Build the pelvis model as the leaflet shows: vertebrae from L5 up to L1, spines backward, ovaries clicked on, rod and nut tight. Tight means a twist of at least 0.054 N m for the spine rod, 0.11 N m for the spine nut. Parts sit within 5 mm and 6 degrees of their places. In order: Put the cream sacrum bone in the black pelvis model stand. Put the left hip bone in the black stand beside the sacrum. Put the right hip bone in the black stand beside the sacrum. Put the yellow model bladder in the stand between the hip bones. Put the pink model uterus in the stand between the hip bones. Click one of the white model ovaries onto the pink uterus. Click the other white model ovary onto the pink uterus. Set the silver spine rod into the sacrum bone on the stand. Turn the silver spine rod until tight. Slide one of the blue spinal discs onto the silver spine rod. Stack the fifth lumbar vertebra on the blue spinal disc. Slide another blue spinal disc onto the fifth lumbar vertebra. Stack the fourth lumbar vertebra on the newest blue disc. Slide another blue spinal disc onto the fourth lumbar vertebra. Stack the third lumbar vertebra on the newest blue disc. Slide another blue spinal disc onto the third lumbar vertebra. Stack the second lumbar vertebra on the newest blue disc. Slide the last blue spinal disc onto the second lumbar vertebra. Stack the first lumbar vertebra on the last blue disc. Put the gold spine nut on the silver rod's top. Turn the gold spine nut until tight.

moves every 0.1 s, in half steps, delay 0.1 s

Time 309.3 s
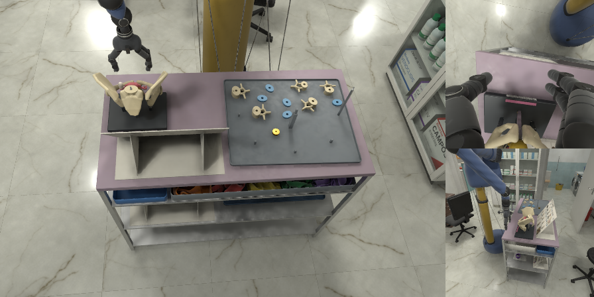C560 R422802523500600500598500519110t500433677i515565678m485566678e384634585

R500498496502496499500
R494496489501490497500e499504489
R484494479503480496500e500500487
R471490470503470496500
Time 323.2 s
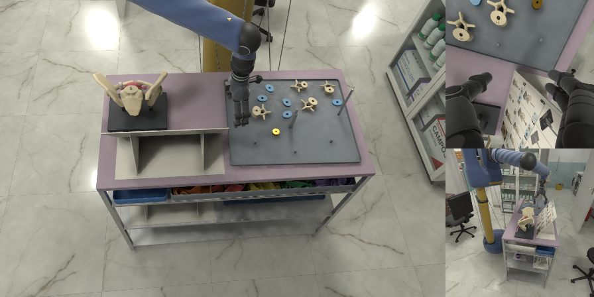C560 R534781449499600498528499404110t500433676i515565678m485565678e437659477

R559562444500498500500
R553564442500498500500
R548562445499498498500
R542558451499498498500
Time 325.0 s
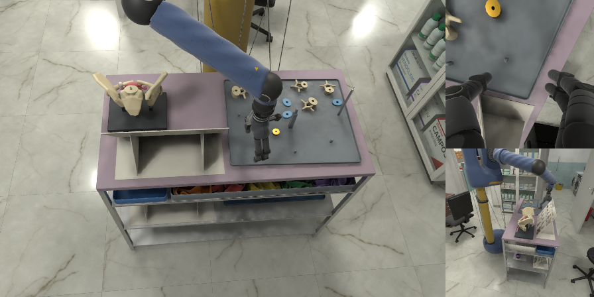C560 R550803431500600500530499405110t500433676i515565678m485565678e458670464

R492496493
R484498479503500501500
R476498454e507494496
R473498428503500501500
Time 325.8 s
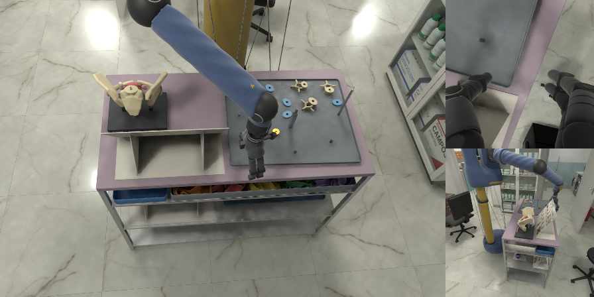C560 R544804410500600504529504405110t500433676i515565678m485565678e463670462

R463496404503502501500e554506478
R449492412502502504500e549502481
R427488430e528502489
R409488453501500502500e504504498
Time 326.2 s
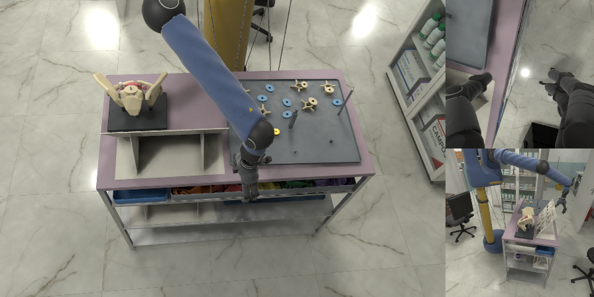C560 R535804386499600508528508404110t500433676i515565678m485565678e473671457

R397486476501500502500e481498510
R392486494e466492513
R394488504499502503500e460494519
R396490505e464498517
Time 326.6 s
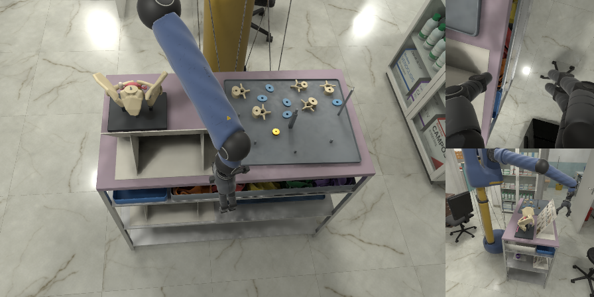C560 R513802381499600509528509404110t500433676i515565678m485565678e465668461

R404492499
R417492492501500502500
R440494489
R468496490501502502500
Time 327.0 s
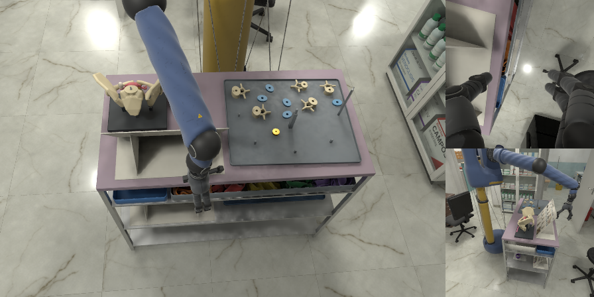C560 R495801380498600510527510404110t500433676i515565678m485565678e459667463

R486496496
hold
hold
R500496504
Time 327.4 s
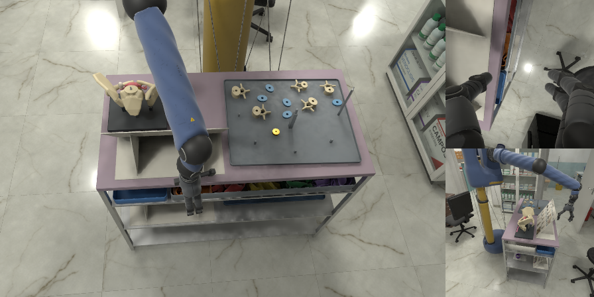C560 R490801378498599510526510404110t500433676i515565678m485565678e459668463

R502496504
R515494503500498500500
R531488504
R557478501501496497500
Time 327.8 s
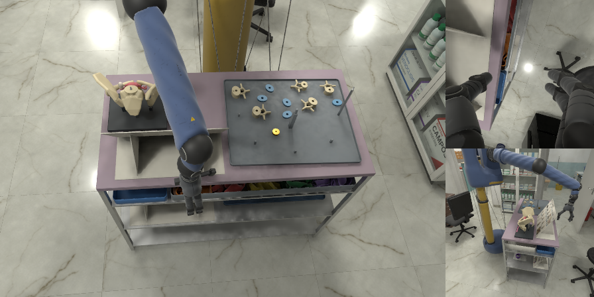C560 R492801378498599510527510404110t500433676i515565678m485565678e460668463

R582468502501494497500
R599462507503494496500
R605458515503494496500e549494476
R599462525503494496500e542492480
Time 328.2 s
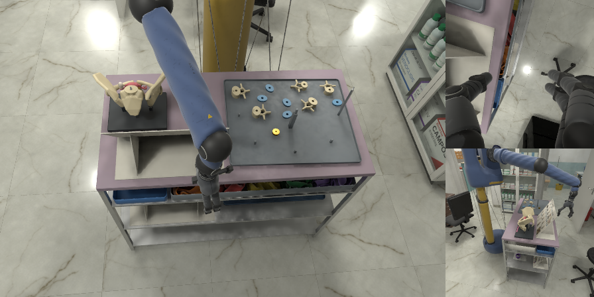C560 R510794378499599511531511406110t500433676i515565678m485565678e467666460

R597466534503492496500e535496484
R594468545504492495500e529492487
R590466554503492494500e521480489
R587464565503492494500e511482494
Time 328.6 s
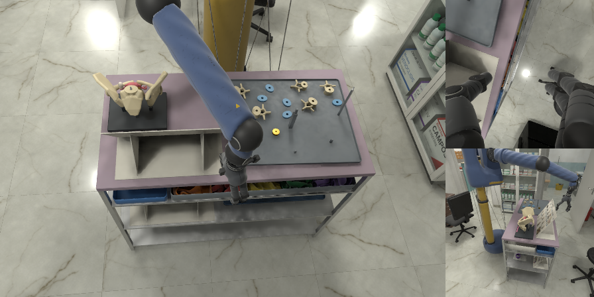C560 R531788386501599513537512408110t500433676i515565678m485565678e470662458

R581466572503492494500e504490498
R567472584503490494500
R551476593503490494500
R534480602505492493500
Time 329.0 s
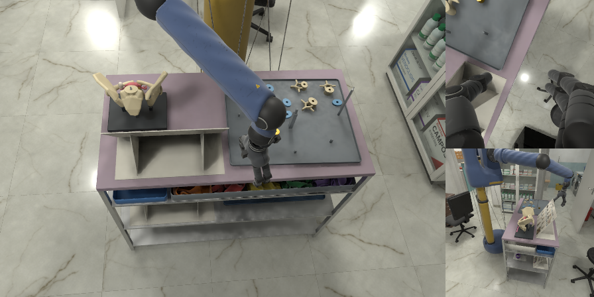C560 R546781402504599514543511411110t500433676i515565678m485565678e466660459

R519484605505492493500
R501488608504492495500
R490490609504492495500
R480496612505492493500
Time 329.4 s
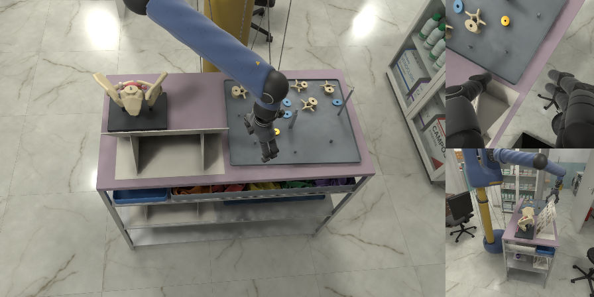C560 R549779425506599516549511414110t500433676i515565678m485565678e454660465

R473500616505492493500
R465500614504492495500
R461502609504492495500
R453504604504494495500
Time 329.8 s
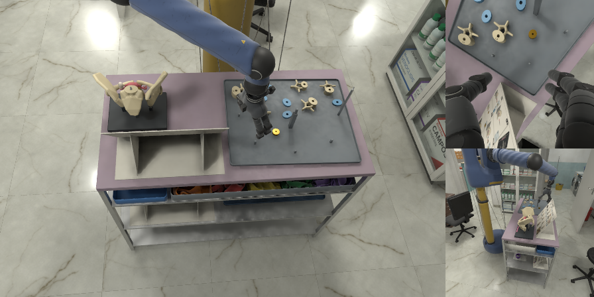C560 R544779445509598518554510417110t500433676i515565678m485565678e444660472

R450504601504494495500
R442502596503494494500
R439502594503494494500
R432504593503494496500
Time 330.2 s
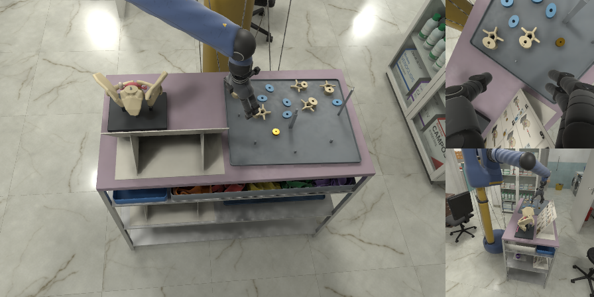C560 R532780469512597520559509420110t500433676i515565678m485565678e425657487

R431506591503494496500
R427506588503494496500
R424506583503494496500
R421508582503494496500
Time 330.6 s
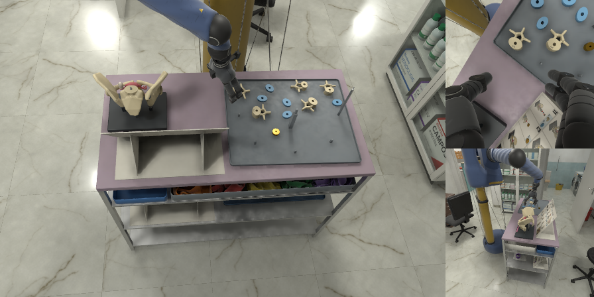C560 R516782488513597522563509423110t500433676i515565678m485565678e411651502

R421510582503496496500e438480592
R417510582503496496500e439484603
R414510582502494495500
R416508576502494495500
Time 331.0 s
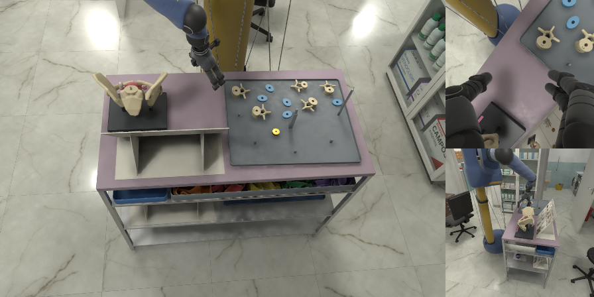C560 R498784504515596523566508425110t500433676i515565678m485565678e399645523

R420506572501494497500e459462594
R421508569501496497500e466466593
R418512568501496497500e473464589
R413510566503494496500e476460587
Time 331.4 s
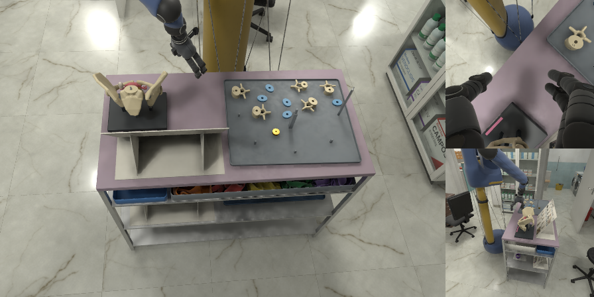C560 R480787519517595524569506428110t500433676i515565678m485565678e391637543

R409508564503494496500e481460587
R407510563501494497500e484462585
R407514563501494497500e490466575
R410516561501496497500e492470570
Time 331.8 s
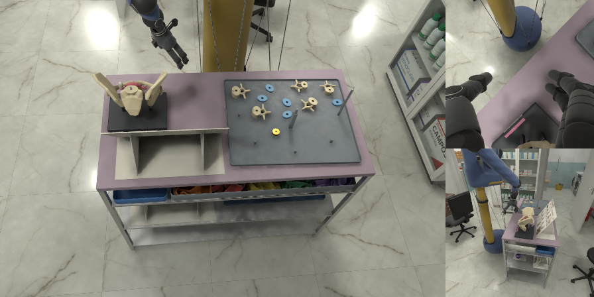C560 R460790533519595526573505431110t500433676i515565678m485565678e387628562

R414514559500496496500e496474561
R409518555500494496500e498478551
R408522553501494497500e498486539
R412524551501494497500e498494530
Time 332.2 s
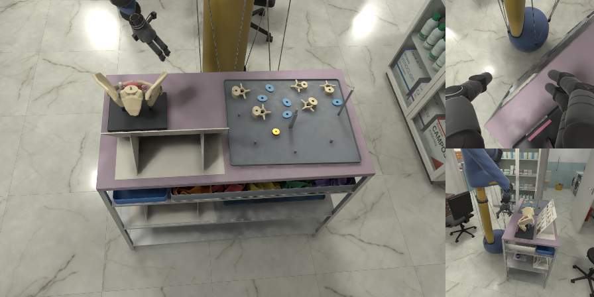C560 R440794545521594527575502434110t500433676i515565678m485565678e386623574

R414524550501494497500e499496528
R419522552501494497500e499500519
R427520550501494497500e499502514
R448516539501496497500
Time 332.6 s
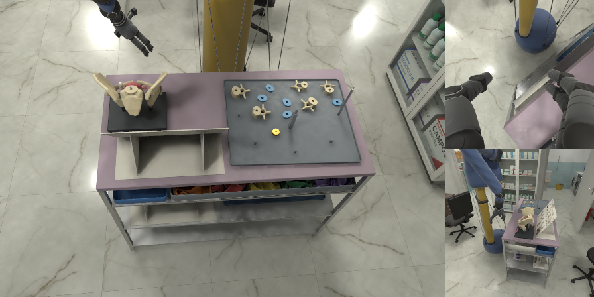C560 R421799556523593529578500438110t500433676i515565678m485565678e386621581

R471512522
R490504510501498502500
hold
hold
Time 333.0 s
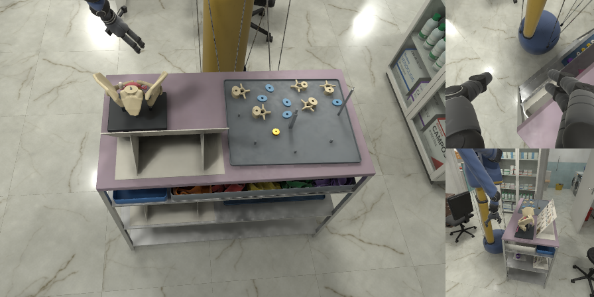C560 R414802561523593530579500439110t500433676i515565678m485565678e386622581

R504498500500500500500
hold
R504498498t500505500i500495500m500496500
R510498490499502503500t500513500i500487500m500488500
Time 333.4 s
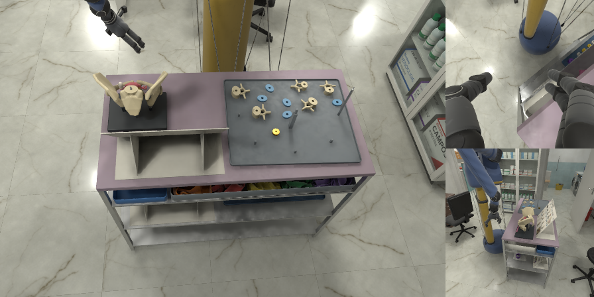C560 R415802561523593530579499439109t500434676i515565678m485565678e386622581

R521498480498504505500t500512500
R544496463497506511500t500508500i500487500m500488500
R564496446494508514500t500504500i500495500m500489500e496522480
R581498435491510518500t500503500i500495500m500495500e496532471
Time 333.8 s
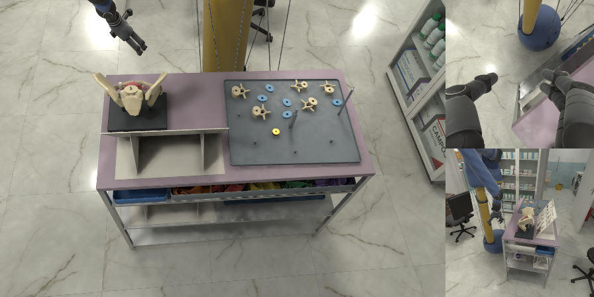C560 R423802553518595526577503436082t500445677i515550678m485550678e386624579

R590500430491512518500t500505500i500495500m500495500e495536453
R594498430491512518500m500498500e499542435
R593498432491512518500t500505500e502540422
R593498432491512516500t500502500m500498500e508544408
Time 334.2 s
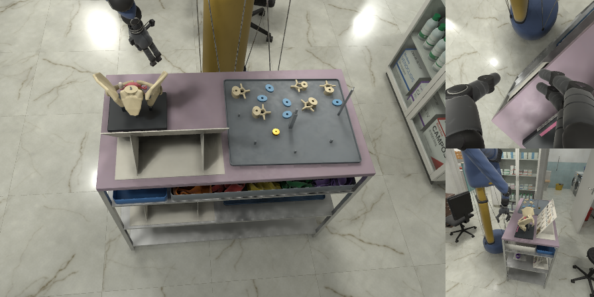C560 R442802538507598519569509429073t500450677i515546678m485546678e386632566

R595498432491512516500t500506500i500495500m500495500e515546392
R591500429489512517500t500502500i500499500m500499500e521550385
R589500424487512518500t500501500i500501500m500501500e529552376
R578502420486514516500e540548370
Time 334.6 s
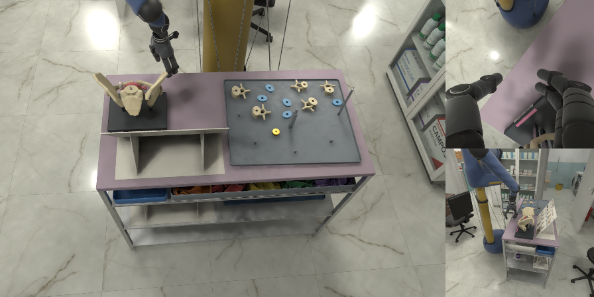C560 R459802525497599512562511422067t500454677i515544678m485544678e389639549

R570506413486514516500e550548367
R559508406486514516500e556542375
R544510400484516517500e558538388
R529510396482516517500
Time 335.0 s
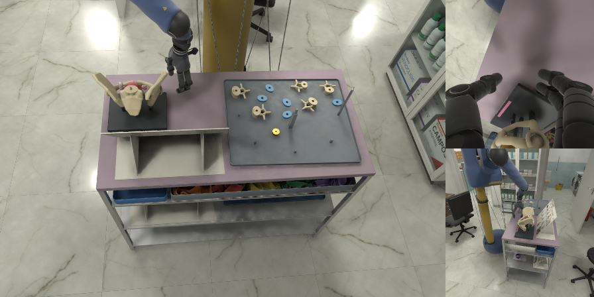C560 R473805502485599501550509414070t500453677i515545678m485545678e403651515

R522510400482516517500
R520508410481514515500
R522504423484512513500
R518502445487508509500
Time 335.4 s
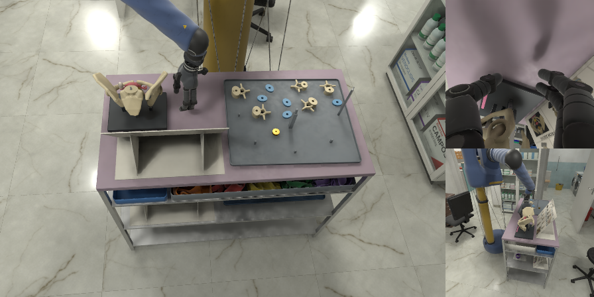C560 R478807481475596491540502409070t500453677i515545678m485545678e415656498

R514502470492506506500
R506500490
hold
hold
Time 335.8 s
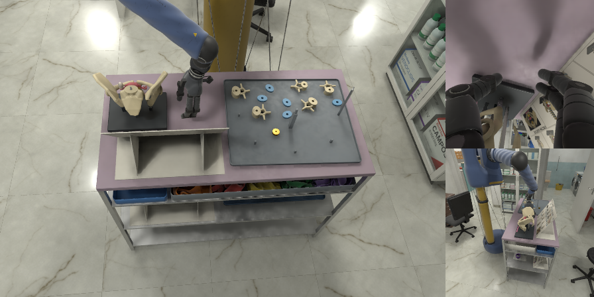C560 R480807477472595489538500407070t500453677i515546678m485545678e419658493

hold
R502492508500496500500t500491500i500508500m500508500
R504486516503492501500t500483500i500517500m500517500
R497478538506488499500t500481500i500519500m500519500
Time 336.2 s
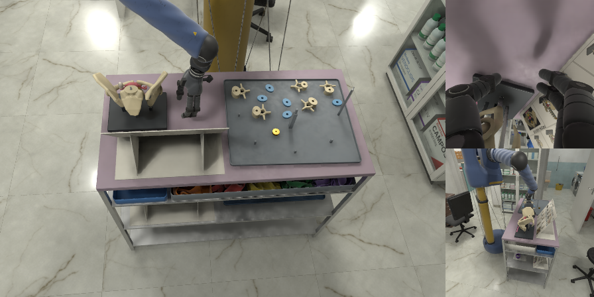C560 R480806478472595489541501409085t500446677i515553678m485552678e419657494

R486474559508482498500i500513500
R469474578510476497500e442480574
R457478586512474496500
R448484591511476494500
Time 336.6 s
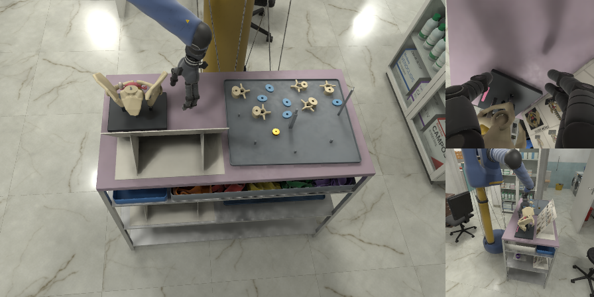C560 R474802493476597491555506417110t500433677i515565678m485565678e408653507

R438490592512474496500e432462615
R432492586512474496500e434460628
R429494580511476494500e439456637
R422494575511476494500e444452643
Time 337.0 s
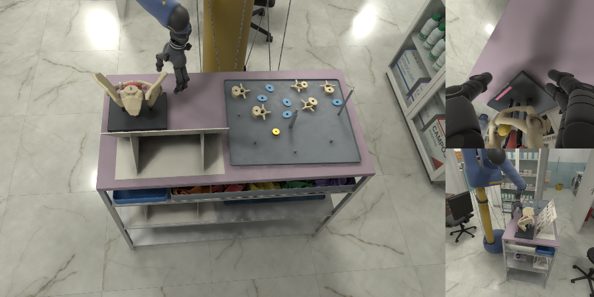C560 R460800511480598495570511429110t500433677i515565678m485565678e394645531

R418492568512474493500e454450644
R418494564512474493500e464454637
R417498562511474494500e476454621
R416502560510474493500e486456609
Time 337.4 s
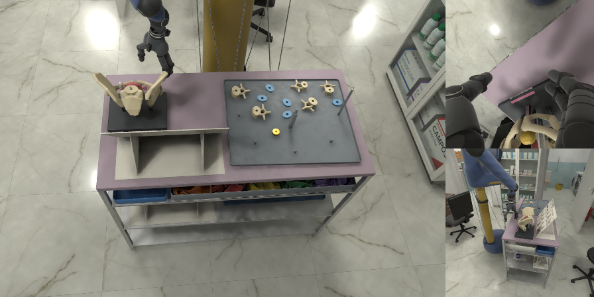C560 R444800523484599499581513443110t500433677i515565678m485565678e388637553

R413502562511474492500e491458602
R411504558510474493500e497464588
R411504558510474493500e501466570
R414504555511474492500e503472553
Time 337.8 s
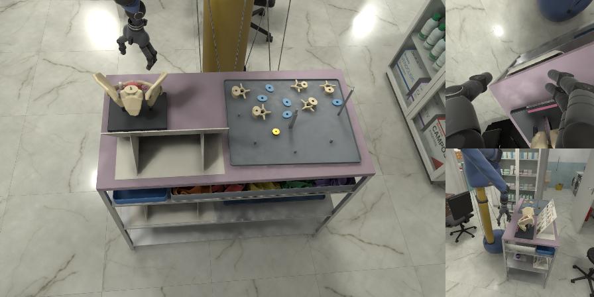C560 R422801538490599505593511464110t500433677i515565678m485565678e385626579

R414502555511474492500e503472544
R413502558510474493500e504474534
R414500559510476493500e505476527
R416498563509476491500
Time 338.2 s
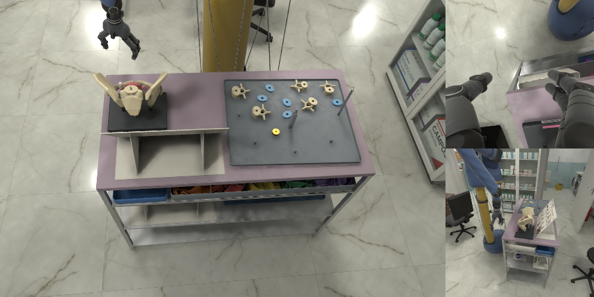C560 R402802550495599511598507483110t500433677i515565678m485565678e386619588

R419498561509474491500
R429500558507476492500e502490504
R442500549506480494500e501498502
R463498533504488495500
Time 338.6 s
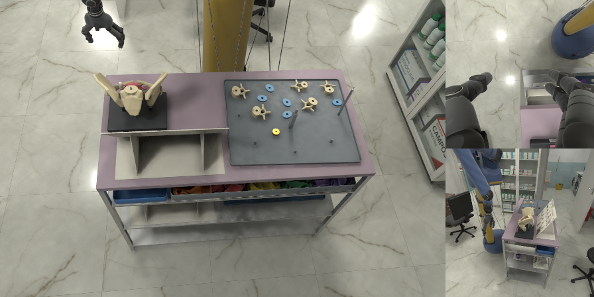C560 R386803562499599516600501501110t500433677i515565678m485565678e388615591

R481494519504492498500
R493494508
hold
hold
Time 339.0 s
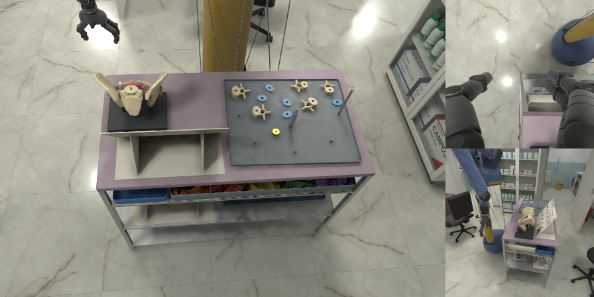C560 R383802565499598518600500505110t500433677i515565678m485565678e388614590

R503498501
hold
R504498498
hold
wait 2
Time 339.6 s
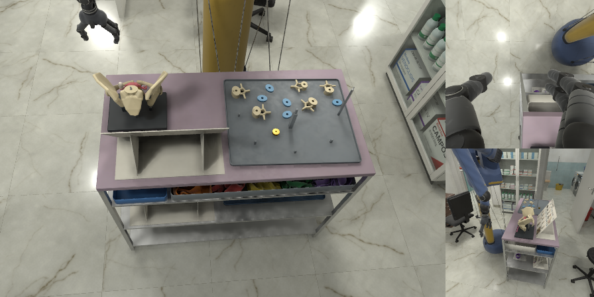C560 R383802565499598518600500505110t500433677i515565678m485565678e388615590

R505498497
hold
R505496497 B500500499
R506496494 B500499497
R510498493500498500500 B499499496
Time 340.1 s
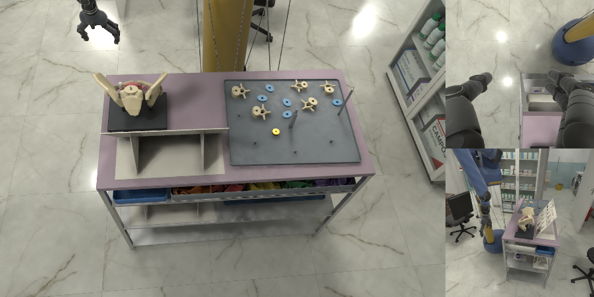C560 R383802564499598518600500504110t500433677i515565678m485565678e388615590

R510498490 B499499496
R510498490500498500500 B499499496
R513496486500498500500 B499498494
R514496484500498500500 B498498493
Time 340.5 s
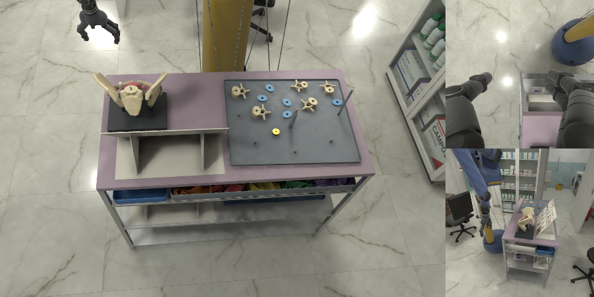C560 R383803564499598518600500505110t500433677i515565678m485565678e386615590

R514498484500498500500 B498498493
R517498482500496500500 B498498492
R518496479500496500500e496512484 B498498491
R520496478500496500500 B498497491
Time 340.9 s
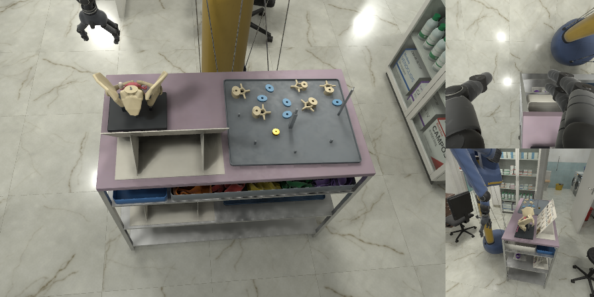C560 R383802565500598518600500505110t500433677i515565678m485565678e383615592

R522498477500496500500 B498497490
R522498473500496500500 B498497489
R522498473500496500500 B497497488
R523496472500496500500 B497496487
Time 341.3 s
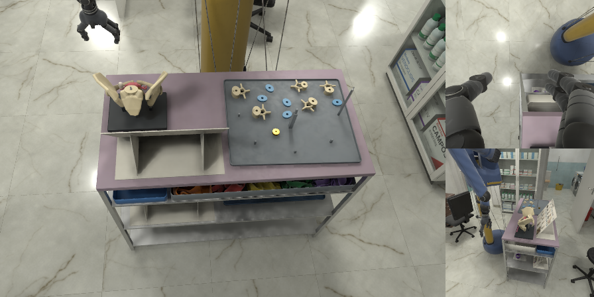C560 R383803564500598518600499504110t500433677i515565678m485565678e381616593

R527498470500494500500 B497496487
R528498467500494500500e495514473 B497496486
R529498464500494500500e495516478 B497496485
R529496464500494500500e496514471 B497496485
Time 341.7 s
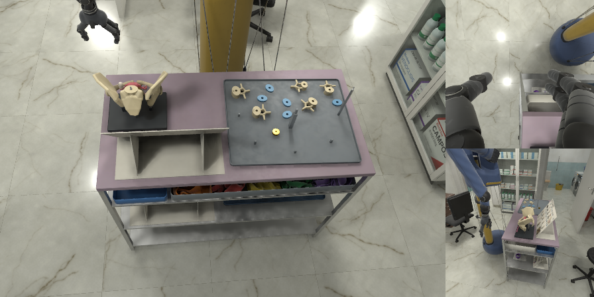C560 R383802565500598518600499504110t500433677i515565678m485565678e375618596

R530498463500494500500 B496496484
R532498463500494500500 B496496483
R532498463500494500500 B496495483
R532498458500494500500 B496495482
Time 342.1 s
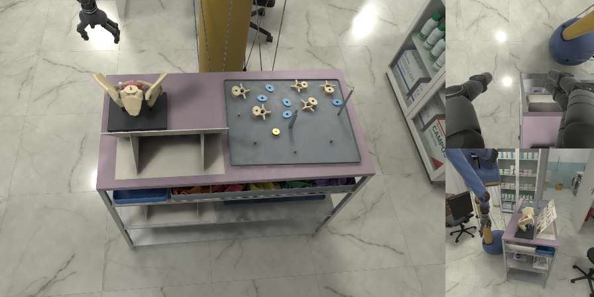C560 R383803565500598517600499504110t500433677i515565678m485565678e370619598

R533498455500492500500e494518463 B496495482
R536498456500492500500e494520463 B496495481
R537496455501492502500e494520463 B496494480
R537496455501492502500e494520455 B495494480
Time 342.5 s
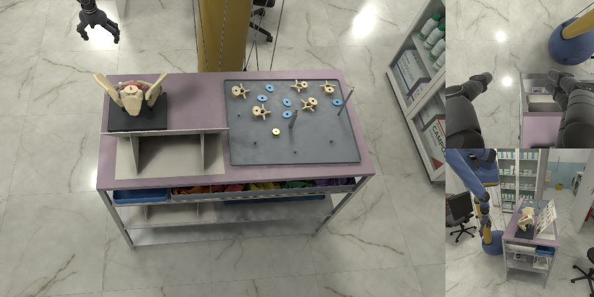C560 R383803565500598517600499504110t500433677i515565678m485565678e366621600

R538498453500492500500 B495495480
R540498452500492500500 B495495479
R540498452500492500500 B495494478
R539498450500492500500e494524455 B495494478
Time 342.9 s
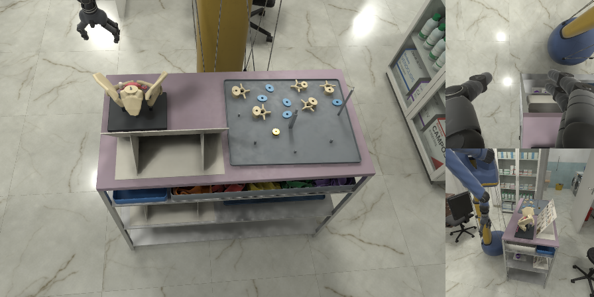C560 R383802566499598518600500504110t500433677i515565678m485565678e358625604

R540498447500492500500e493526456 B495494478
R543498448500490500500e494526454 B495493477
R542498446500490500500 B495493477
R542500446500492500500 B495494477
